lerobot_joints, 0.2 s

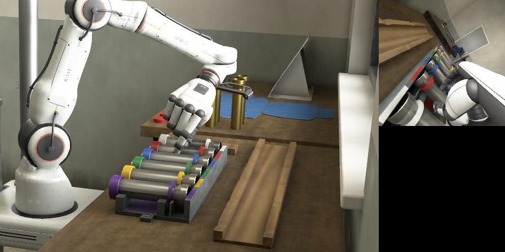R joints -38 12 103 -82 142 68, 388 132 54, -34 -18 -92, 1 -98 18, 20, tips 22 38 176, 22 95 178, 9 64 89, -14 60 80, -31 59 72. Torso joints 342. Camera 750 -1450 495, -20 95 -23, 97 22 5
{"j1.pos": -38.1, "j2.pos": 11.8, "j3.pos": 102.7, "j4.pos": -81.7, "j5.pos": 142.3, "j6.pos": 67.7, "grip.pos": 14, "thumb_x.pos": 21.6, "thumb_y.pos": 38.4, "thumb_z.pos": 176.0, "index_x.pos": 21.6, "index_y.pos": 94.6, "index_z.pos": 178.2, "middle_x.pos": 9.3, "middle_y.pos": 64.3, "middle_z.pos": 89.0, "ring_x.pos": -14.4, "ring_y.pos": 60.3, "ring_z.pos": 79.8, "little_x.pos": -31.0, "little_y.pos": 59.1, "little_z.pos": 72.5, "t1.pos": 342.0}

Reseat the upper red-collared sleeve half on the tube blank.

{"j1.pos": -37.9, "j2.pos": 11.4, "j3.pos": 102.9, "j4.pos": -80.8, "j5.pos": 141.5, "j6.pos": 67.9, "grip.pos": 3, "thumb_x.pos": 22.6, "thumb_y.pos": 43.4, "thumb_z.pos": 175.1, "index_x.pos": 22.6, "index_y.pos": 88.5, "index_z.pos": 176.2, "middle_x.pos": 9.3, "middle_y.pos": 64.4, "middle_z.pos": 89.0, "ring_x.pos": -14.7, "ring_y.pos": 60.7, "ring_z.pos": 79.3, "little_x.pos": -30.4, "little_y.pos": 59.0, "little_z.pos": 72.5, "t1.pos": 341.8}
